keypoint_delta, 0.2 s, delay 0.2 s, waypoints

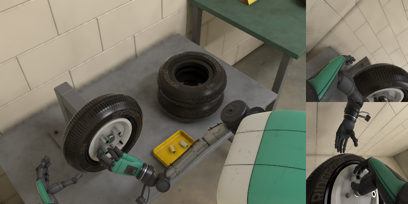R -200 953 645, -65 1 76, -57 -66 -48, 25, tips 15 26 124, 24 65 125, 6 67 125, -10 42 58, -22 41 53. L -329 934 576, 48 1 88, 88 -1 -48, 96, tips 15 21 118, 21 -115 119, 4 -115 120, -13 -116 117, -28 -113 96. Base. Camera 1208, -3 74 67, 100 4 0

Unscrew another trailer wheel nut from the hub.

R500500498468518473531478527t500499500i500504500m500502500r500499507l501498505 L499499500501502499501501500t500499500i500500500m500501500r500500500l500501500 B500500500
